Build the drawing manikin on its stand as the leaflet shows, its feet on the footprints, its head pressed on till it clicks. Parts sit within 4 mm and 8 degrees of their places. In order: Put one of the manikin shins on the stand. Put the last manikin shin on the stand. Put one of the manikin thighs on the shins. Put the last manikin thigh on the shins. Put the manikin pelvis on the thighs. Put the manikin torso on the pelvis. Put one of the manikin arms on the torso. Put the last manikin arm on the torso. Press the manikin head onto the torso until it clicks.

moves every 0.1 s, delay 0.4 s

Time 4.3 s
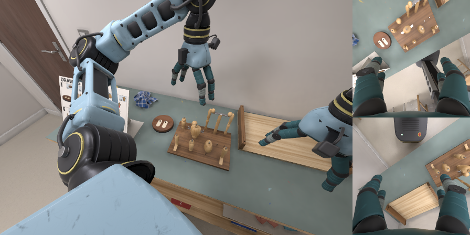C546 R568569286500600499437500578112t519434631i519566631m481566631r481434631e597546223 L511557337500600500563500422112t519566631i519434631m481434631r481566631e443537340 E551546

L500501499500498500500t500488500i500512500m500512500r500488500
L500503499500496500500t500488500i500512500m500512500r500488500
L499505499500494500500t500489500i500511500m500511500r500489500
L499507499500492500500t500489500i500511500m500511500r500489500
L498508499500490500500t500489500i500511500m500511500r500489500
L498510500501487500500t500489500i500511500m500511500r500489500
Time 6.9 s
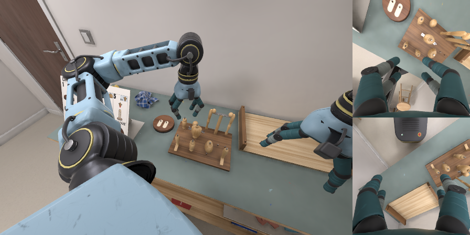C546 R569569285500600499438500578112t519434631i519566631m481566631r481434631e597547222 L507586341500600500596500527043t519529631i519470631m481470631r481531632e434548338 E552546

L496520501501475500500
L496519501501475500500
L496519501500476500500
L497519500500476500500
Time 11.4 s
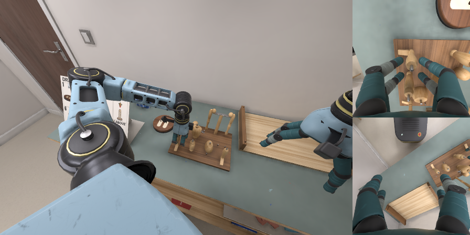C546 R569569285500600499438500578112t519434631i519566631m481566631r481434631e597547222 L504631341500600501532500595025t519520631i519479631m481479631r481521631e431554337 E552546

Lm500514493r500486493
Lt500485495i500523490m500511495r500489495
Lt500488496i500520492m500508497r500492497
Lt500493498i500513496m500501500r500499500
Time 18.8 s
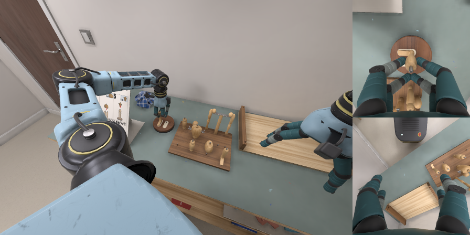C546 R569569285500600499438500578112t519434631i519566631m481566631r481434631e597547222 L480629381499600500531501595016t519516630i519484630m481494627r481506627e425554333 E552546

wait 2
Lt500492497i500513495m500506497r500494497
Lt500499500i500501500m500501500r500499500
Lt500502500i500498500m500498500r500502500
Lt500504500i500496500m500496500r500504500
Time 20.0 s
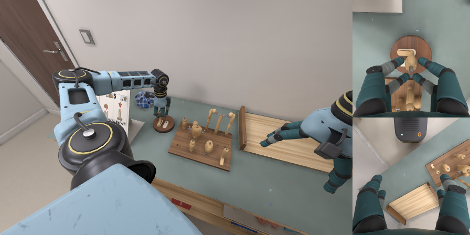C546 R569569285500600499438500578112t519434631i519566631m481566631r481434631e597547222 L480629381499600500531501595030t519523630i519477631m481486628r481514628e425554332 E552546

hold
hold
L499498498
L500496498
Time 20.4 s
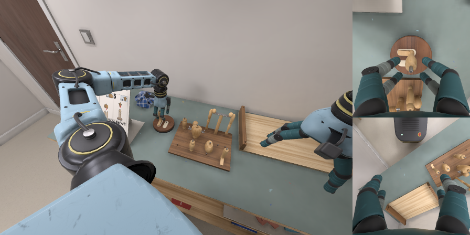C546 R569569285500600499438500578112t519434631i519566631m481566631r481434631e597547222 L480629381499600500531501595042t519529631i519471631m481473631r481527630e425554332 E552546

L500492499
L500486499
L500479499
L500471499
L502465497
L508460493
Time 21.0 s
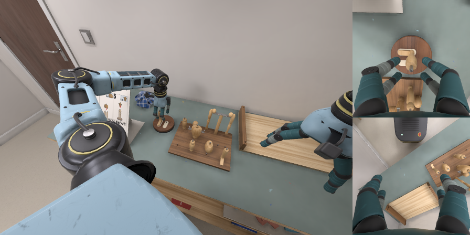C546 R569569285500600499438500578112t519434631i519566631m481566631r481434631e597547222 L480628381499600500531501595042t519529631i519471631m481472631r481528631e425554332 E552546

L517463486500500500500
L529471476
L540481468
L548490464
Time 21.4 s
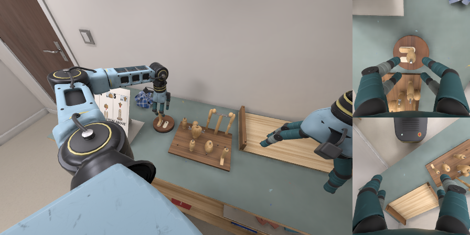C546 R569569285500600499438500578112t519434631i519566631m481566631r481434631e597547222 L480620381499600500531500595042t519529631i519471631m481471631r481528631e423553331 E552546

L550495462
L550498462
L549499461500500499500
L550499461
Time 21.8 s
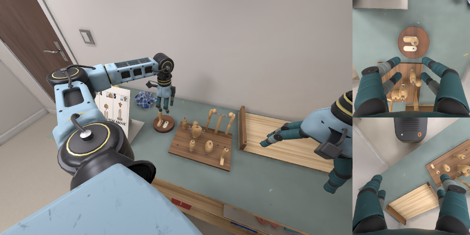C546 R569569285500600499438500578112t519434631i519566631m481566631r481434631e597547222 L488610375499600500531500595042t519529631i519471631m481471631r481528631e425552332 E552546

L550498461500501499500e536498517
L550498460
L549498460
Re500500499 L549499460e545498513
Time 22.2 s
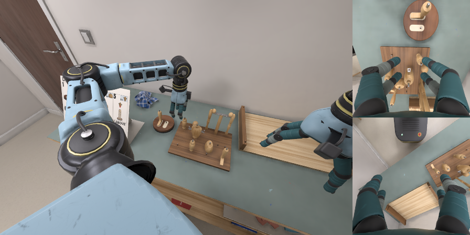C546 R569569285500600499438500578112t519434631i519566631m481566631r481434631e597547222 L504609363499600500531500595042t519529631i519471631m481471631r481528631e432552337 E552546

L549499461
L549499462
L549499462
L549499461
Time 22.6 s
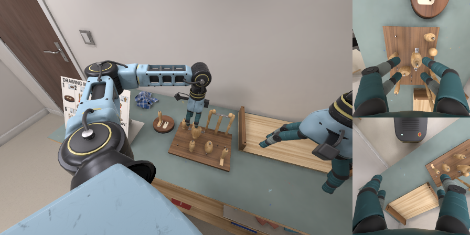C546 R569570285500600499438500578112t519434631i519566631m481566631r481434631e597547222 L521609351499600501531500595042t519529631i519471631m481471631r481528631e445553343 E552546

L549502461
L547508463
L541517468e546504493
L530529476
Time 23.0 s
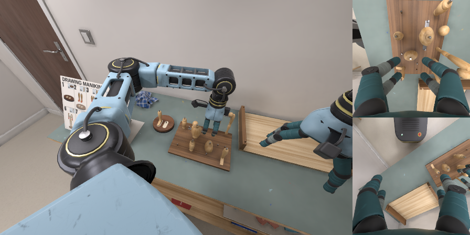C546 R569569285500600499438500578112t519434631i519566631m481566631r481434631e597546222 L537608339499600500532500595042t519529631i519471631m481471631r481528631e461551346 E552546

L518537485
L508541493
L502538498
L499532499
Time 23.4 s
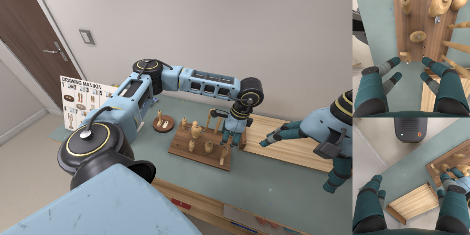C546 R569569285500600499438500578112t519434631i519566631m481566631r481434631e596546222 L552611327499600500532500595042t519529631i519471631m481471631r481528631e479552345 E552546

L498524499501501499500
L498516499
L499509499
hold
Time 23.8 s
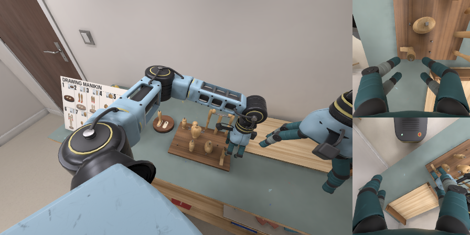C546 R568570285500600499438500578112t519434631i519566631m481566631r481434631e596546222 L557624323499600500532500595042t519529631i519471631m481471631r481528631e485557343 E552546

hold
hold
hold
Lt500489500i500510500m500510500r500490500
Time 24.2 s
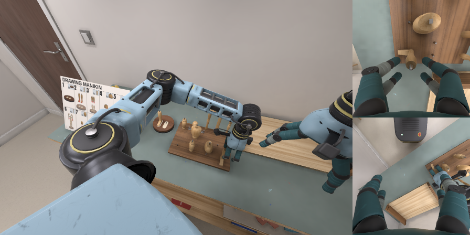C546 R569570285500600499438500578112t519434631i519566631m481566631r481434631e597546222 L557630323500600501532499595042t519529631i519471631m481471631r481528631e485560343 E552546

Lt500488500i500512500m500511500r500489500
Lt500487500i500512500m500511500r500489500
Lt500494500i500510500m500510500r500490500
Li500502500m500504500r500496500
Lt500500499i500499499m500504500r500496500
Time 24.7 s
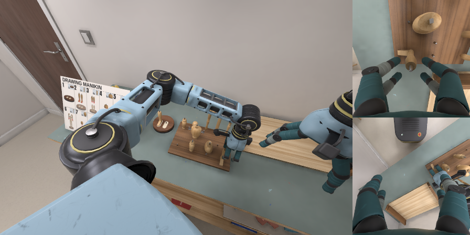C546 R569570285500600499438500578112t519434631i519566631m481566631r481434631e597546222 L557631323500600501532499595038t519526631i519473631m481473631r481527631e485560343 E552546

Lt500493498i500509497m500506498r500494498
Lt500487495i500519493m500515494r500486494
Lt500482492i500527488m500521489r500480489
Lt500484493m500516492r500484492
